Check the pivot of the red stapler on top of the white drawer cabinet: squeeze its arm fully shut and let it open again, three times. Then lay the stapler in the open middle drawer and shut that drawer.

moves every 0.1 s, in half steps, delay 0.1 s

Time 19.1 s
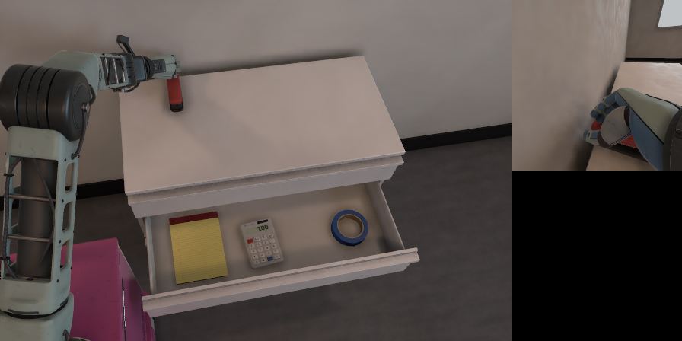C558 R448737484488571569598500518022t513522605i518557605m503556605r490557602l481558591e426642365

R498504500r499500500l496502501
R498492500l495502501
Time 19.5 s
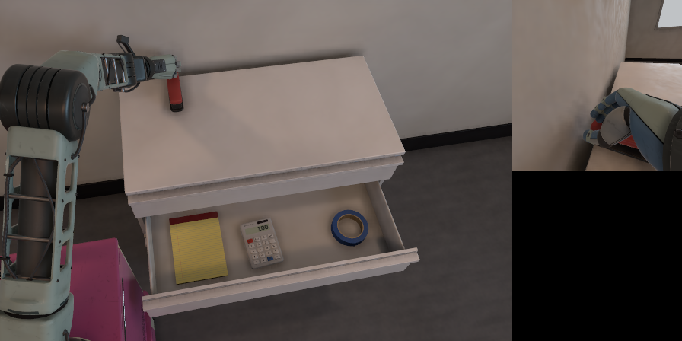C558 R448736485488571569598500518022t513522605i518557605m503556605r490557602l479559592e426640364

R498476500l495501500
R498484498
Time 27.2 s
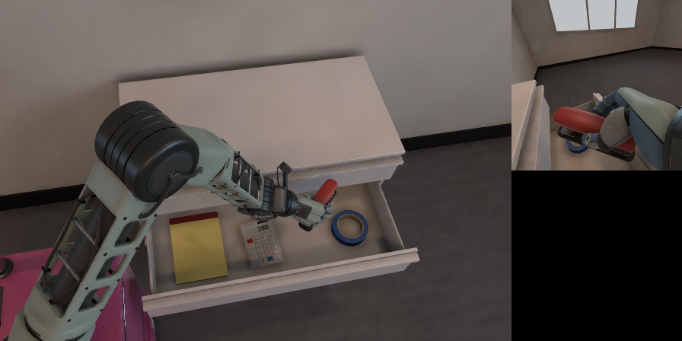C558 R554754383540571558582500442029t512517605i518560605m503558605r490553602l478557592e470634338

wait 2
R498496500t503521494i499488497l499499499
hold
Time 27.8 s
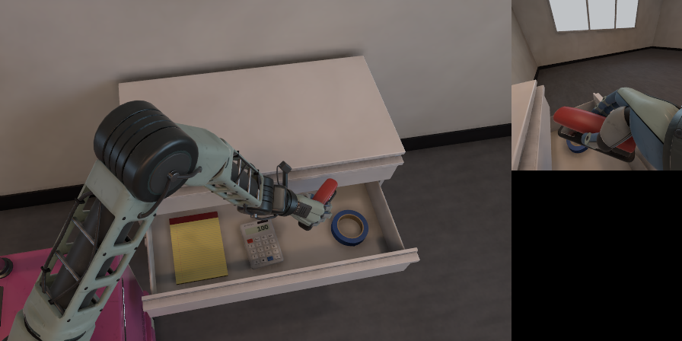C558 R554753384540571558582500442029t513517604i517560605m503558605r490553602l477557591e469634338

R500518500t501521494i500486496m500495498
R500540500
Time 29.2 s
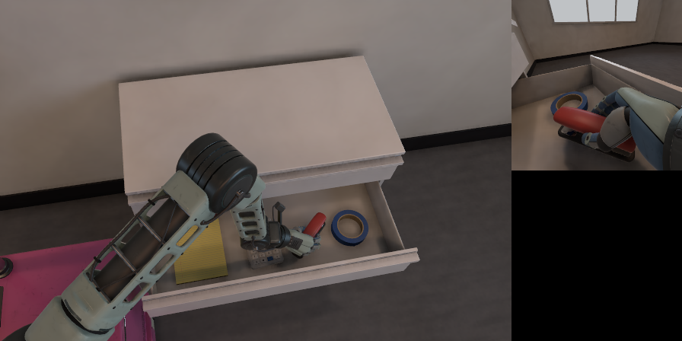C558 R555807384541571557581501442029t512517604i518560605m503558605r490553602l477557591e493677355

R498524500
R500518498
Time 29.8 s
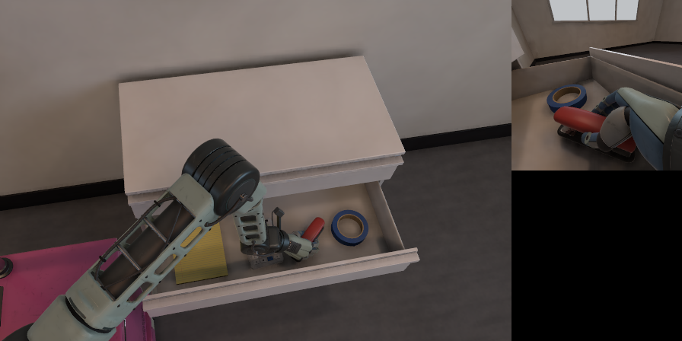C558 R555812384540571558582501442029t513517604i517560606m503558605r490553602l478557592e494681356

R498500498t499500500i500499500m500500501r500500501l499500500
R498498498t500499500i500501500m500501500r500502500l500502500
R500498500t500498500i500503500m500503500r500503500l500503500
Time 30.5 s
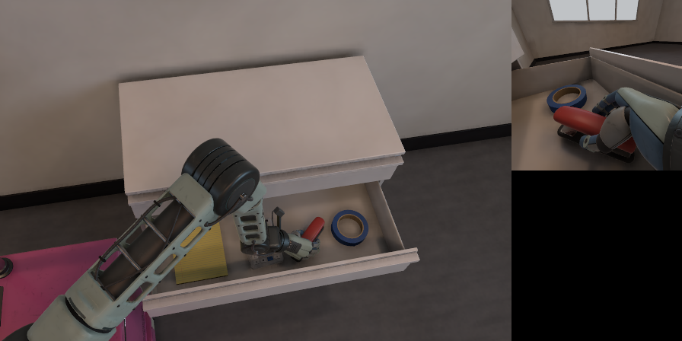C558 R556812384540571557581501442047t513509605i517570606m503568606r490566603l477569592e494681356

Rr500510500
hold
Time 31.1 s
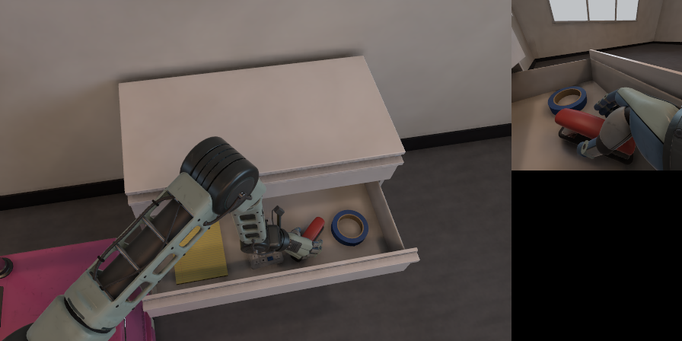C558 R555807384541571557581501442058t512504605i517575606m503575606r490575603l477577591e493676355

R500412498500492500500
R502398492500484500500
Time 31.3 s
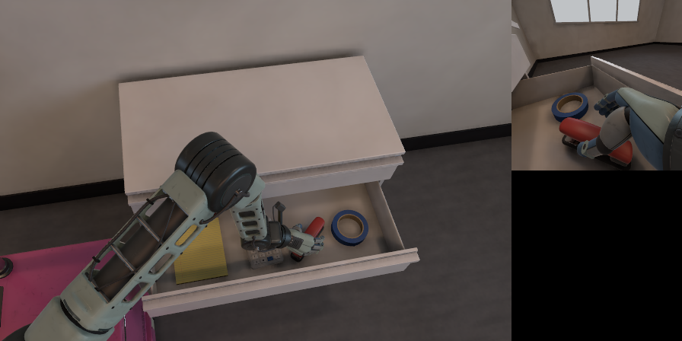C558 R556798384539571559583501444058t512504605i517575606m503575606r490575603l477577591e491668351

R503398484500476500500
R506418470500470500500
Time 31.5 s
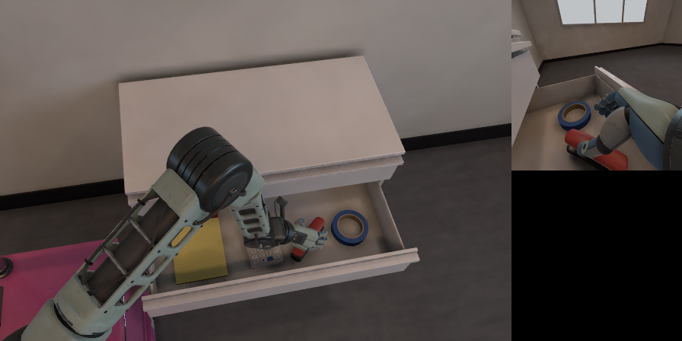C558 R556787383534571562588500452058t512504605i517575606m503575606r490575603l477577591e490658345

R506438458500464500500
R505466446500462500500
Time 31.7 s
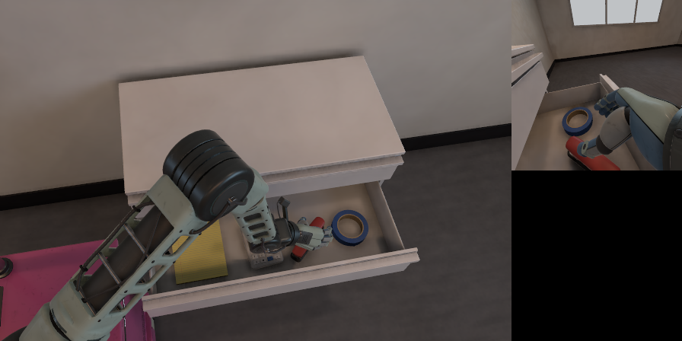C558 R556780378526571565593500463058t512504605i517575606m503575606r490575603l477577591e492651335

R505484440502462500500i500499500
R505496438502462502500
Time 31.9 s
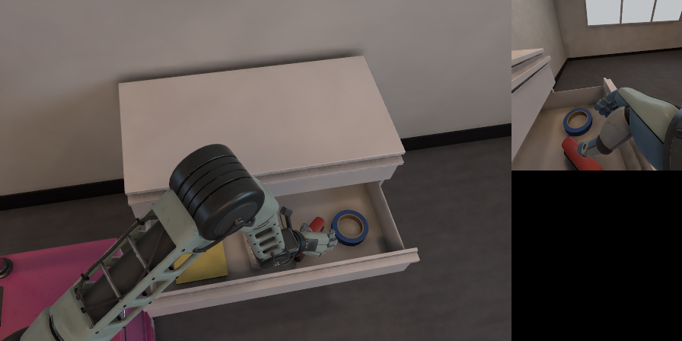C558 R557778372517571568597500477058t512504605i517575606m503575606r490575603l477577591e497649325

R505500434500460502500
R507502436500460500500e543500400
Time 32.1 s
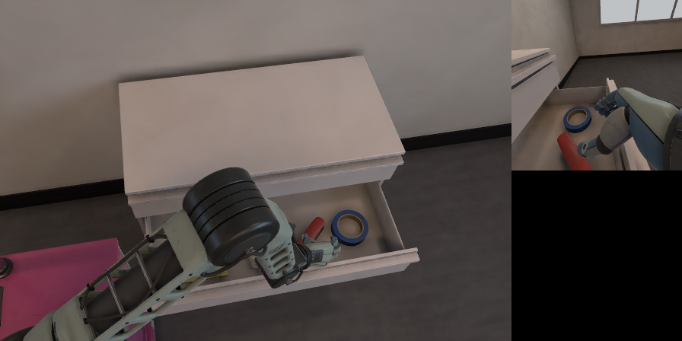C558 R557777366506571570600500491058t512504605i517575606m503575606r490575603l477577591e502648314

R507504436502462500500e539506402
R507504436502462502500e535508400
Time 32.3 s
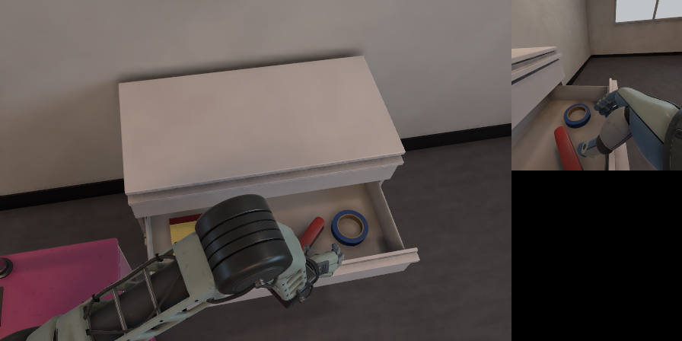C558 R558777359496571570600500506058t512504605i517575606m503575606r490575603l477577591e506649304

R507502436502462502500e529510401
R507500436502462500500
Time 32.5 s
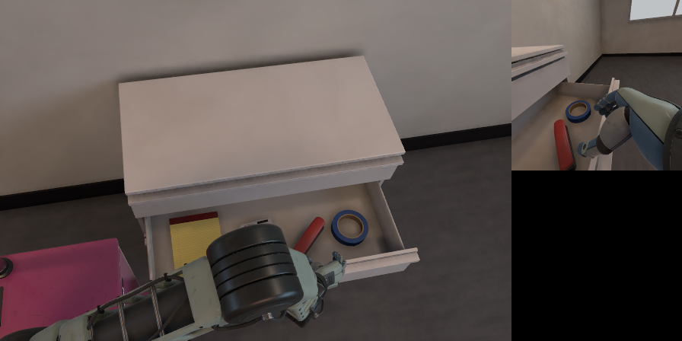C558 R558777352486571569598500519058t512504605i517575606m503575606r490575603l477577591e509650294

R507502438502462500500
R507510438500460500500
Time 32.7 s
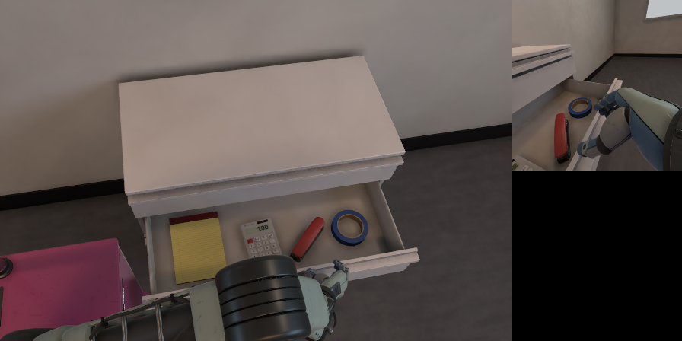C558 R559777345477570567594500533058t512504605i517575606m503575606r490575603l477577591e511651284

R505522444500462500500
R502544458500466500500
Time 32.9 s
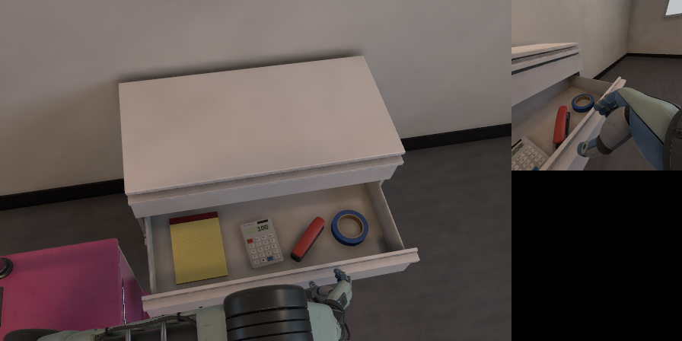C558 R560779339468571563589500546058t512504605i517575606m503575606r490575603l477577591e514654278

R499564472500468502500
R499572486500474502500
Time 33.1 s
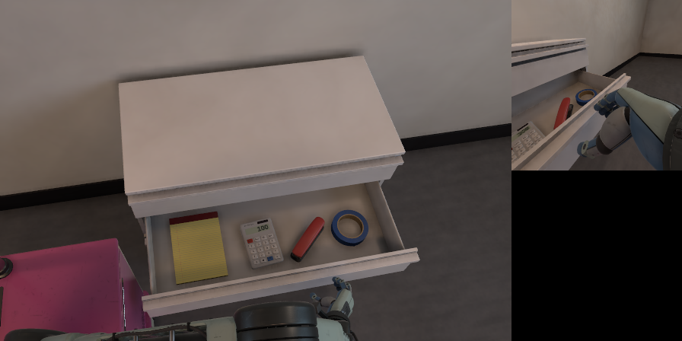C558 R559786336460570559583500556058t512504605i517575606m503575606r490575603l477577591e518661276

R498574498500482500500
R495560516500488500500
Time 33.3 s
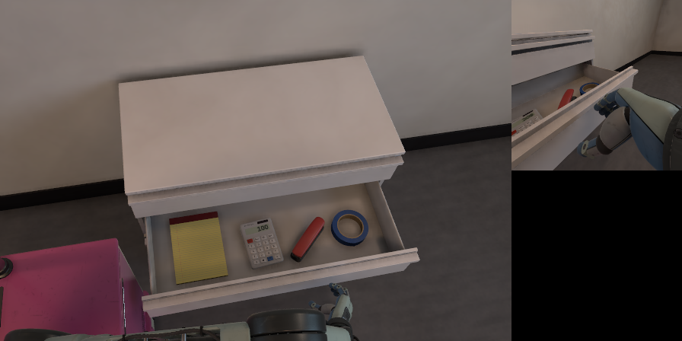C558 R559794335456570556578500562058t512504605i517575606m503575606r490575603l477577591e522669277

R492544530500492500500
R492522538500496498500
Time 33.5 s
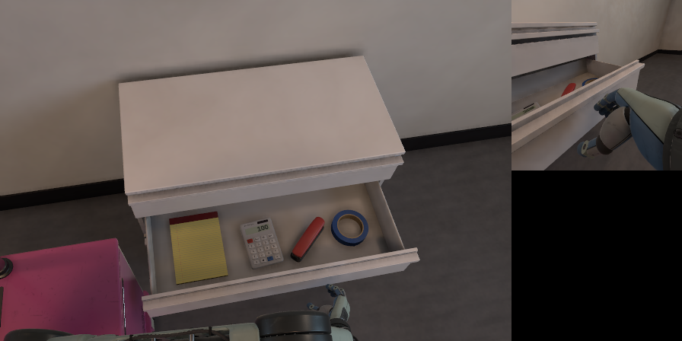C558 R559799338454570554576500565058t512504605i517575606m503575606r490575603l477577591e524673279

R490508540
R489502552
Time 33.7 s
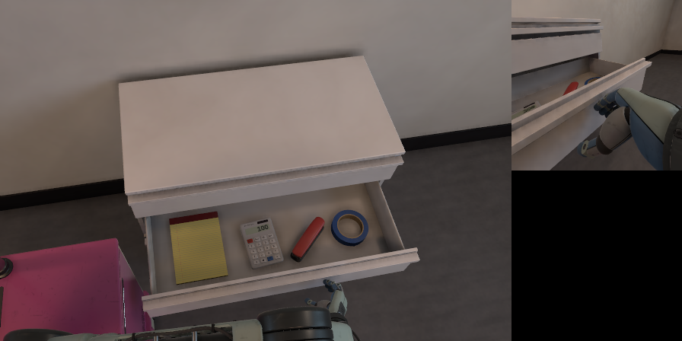C558 R558800342454571554576500565057t512504605i516573606m503575606r490575603l477577591e524674281

R486500569
R481498589500498500500i502505499
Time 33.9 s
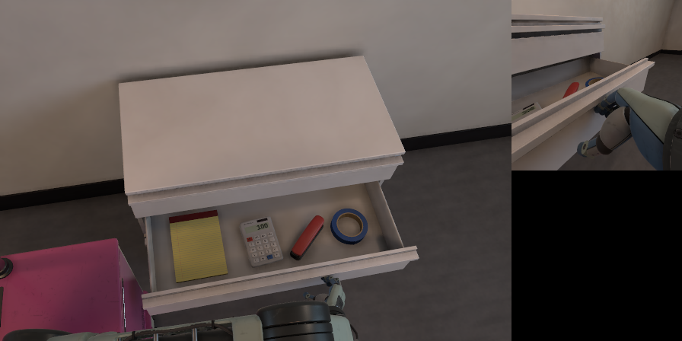C558 R557800348454570554576500565056t512504605i515570606m503575606r490575603l477577591e524675284

R481496595
R481496597i503506499
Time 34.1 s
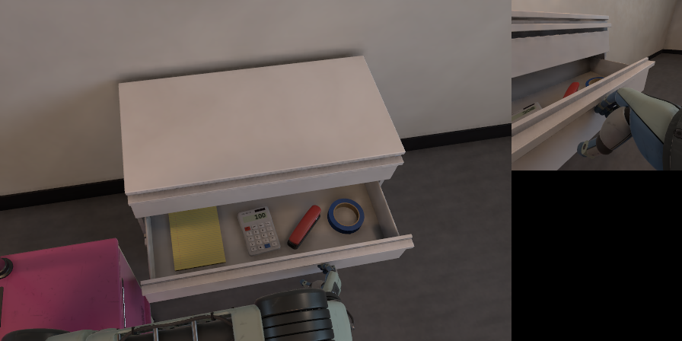C558 R555800358454570554576501565056t512504605i515571605m503575606r490575603l477577591e524675289

R481496597i503507500
R481496597i504508500
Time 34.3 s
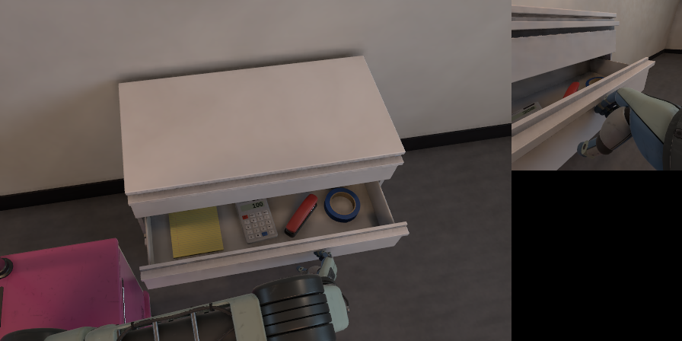C558 R553800368454570554576501565056t512504605i515571605m503575606r490575603l477577591e524676294

R481496597i504509500
R483496597i505508499
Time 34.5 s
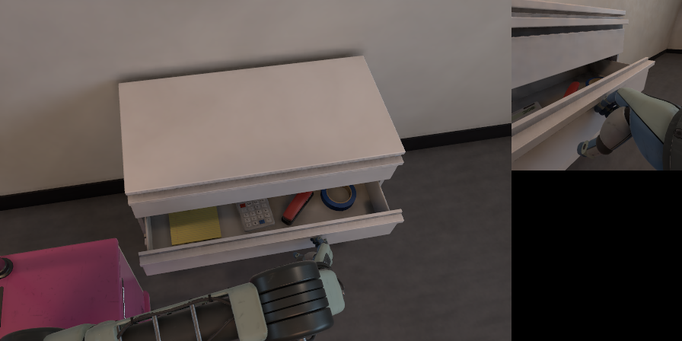C558 R551800377453570554576501565057t512504605i516573606m503575606r490575603l477577591e523677300

R483496595i505508499
R486496583i506508499
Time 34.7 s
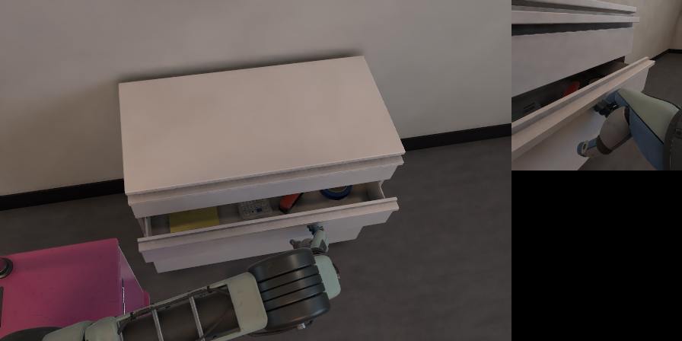C558 R549800387453570554576501565057t512504605i517573606m503575606r490575603l477577591e522678305

R488494570i505508499
R489494554e490502536
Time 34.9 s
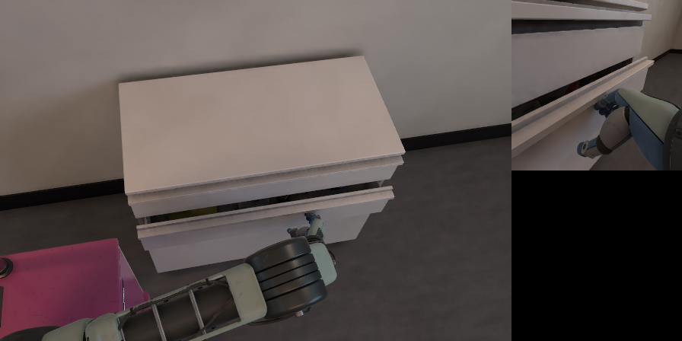C558 R548800394453570553576501565059t512504605i518576606m503575606r490575603l477577591e521679309

R492494542
R494496532i503504499
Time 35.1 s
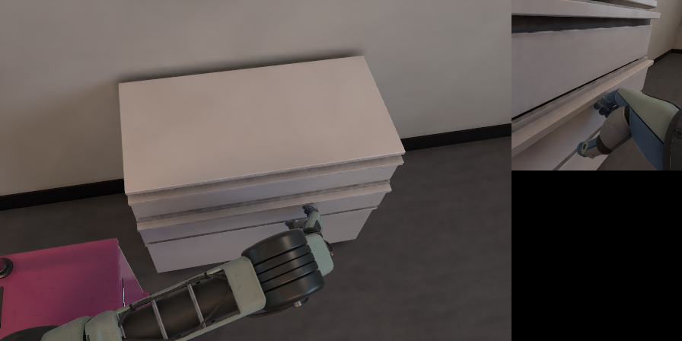C558 R547800399453570553576501565059t512504605i519577605m503575606r490575603l477577591e520680313

R495496526
R495498516i502503499
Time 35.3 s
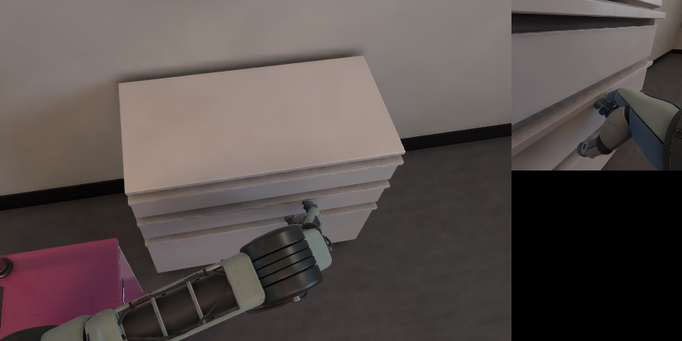C558 R547800400454570554576501565059t512504605i518576605m503575606r490575603l477577591e520680314

Ri503504499
hold
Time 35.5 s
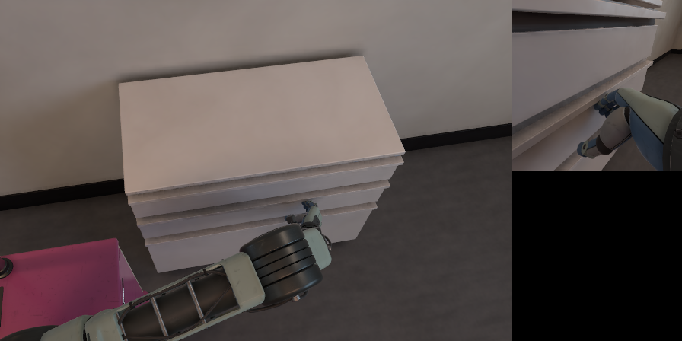C558 R547800401454570554577501564058t512504605i517574605m503575606r490575603l477577591e520680314

hold
R499490490t500492500i504515499m500508500r499508500l499507497
R502482470t500486499i505523496m500515500r500511500l499511495
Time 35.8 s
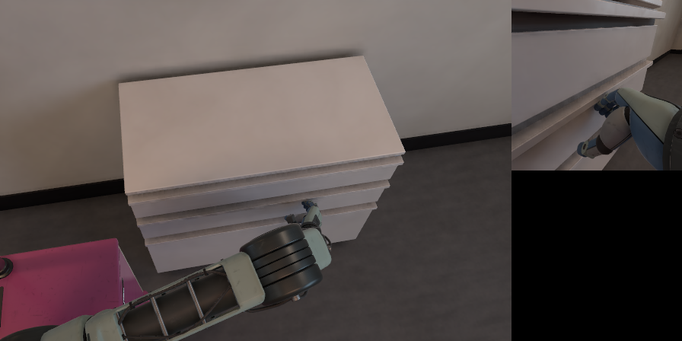C558 R547800401454570554577501564059t512504605i517575605m503575606r490576603l477577591e520680313

R509472442i505520495
R514470423i503512495r500507499
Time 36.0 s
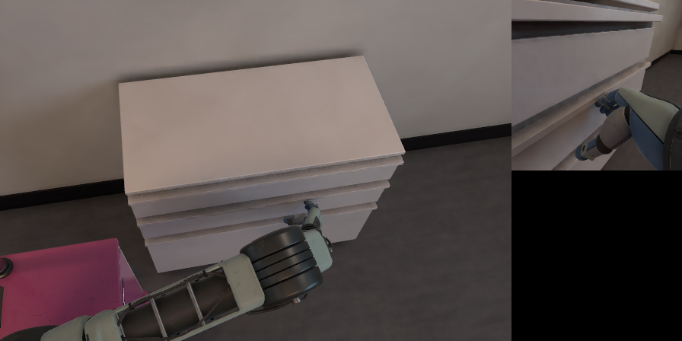C558 R547798397454570554576501565081t512494604i520591603m503586606r490584603l477585587e520676310

R514472421i499500500r500505499l500502499
R511476434i496494503
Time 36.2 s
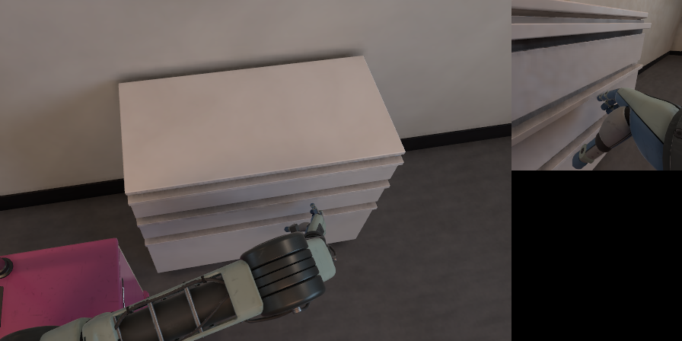C558 R549795388454570554576500565081t512490603i522597600m503589606r490588602l476587586e520673304

R508482452i496492504
R504490470
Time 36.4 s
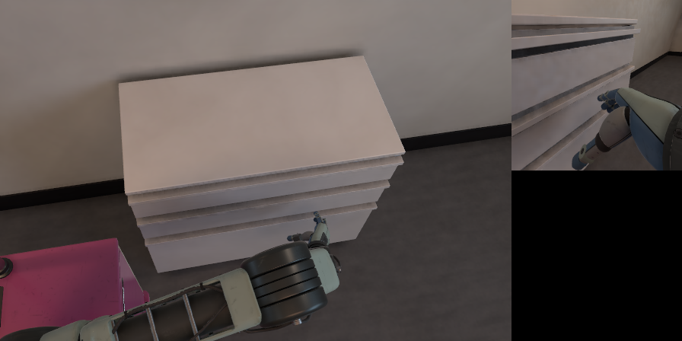C558 R550792381454570554576500565081t512490603i519594602m503589606r490590602l476588586e520670300

R501496486
hold
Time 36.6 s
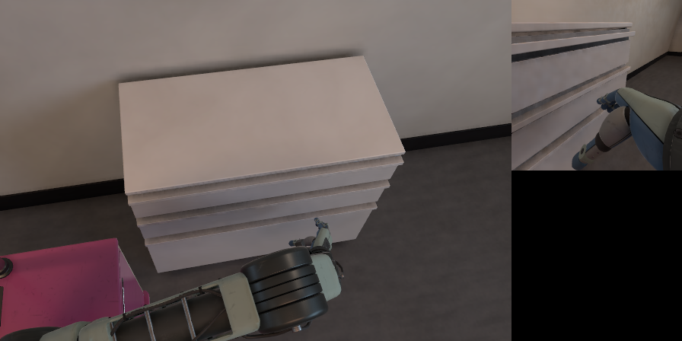C558 R551791379454570554576500565081t512490603i518590604m503589606r490590602l476588586e520669299

hold
hold
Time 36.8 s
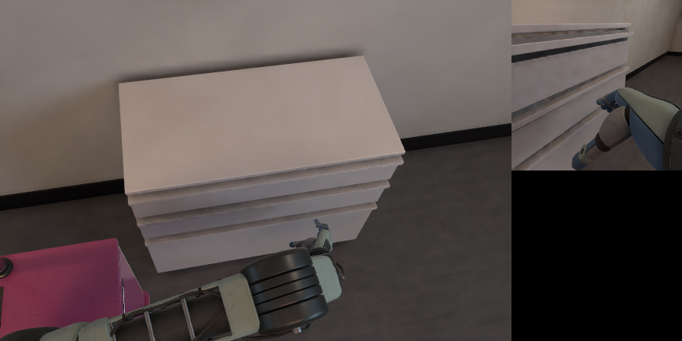C558 R551791379454570554576500565081t512490603i518589604m503589606r490590602l476588586e520669299

R500500500
hold
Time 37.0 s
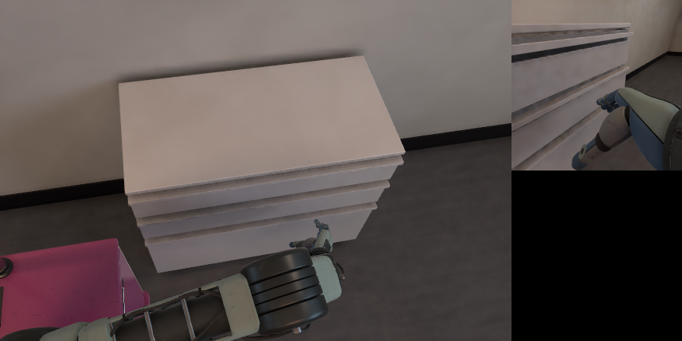C558 R551791379454570554576500565081t512490603i518589604m503589606r490590602l476588586e520669299

hold
hold
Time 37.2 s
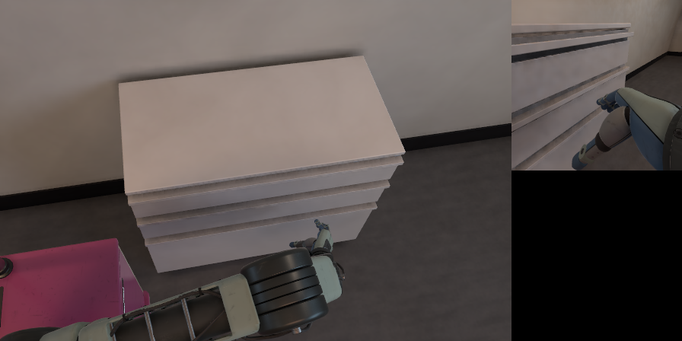C558 R551791379454570554576500565081t512490603i518589604m503589606r490590602l476588586e520669299

hold
hold
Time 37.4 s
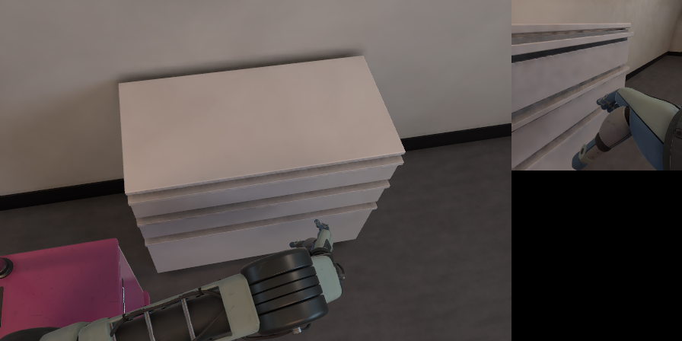C558 R551791379454570554576500565081t512490603i518589604m503589606r490590602l476588586e520669299

done
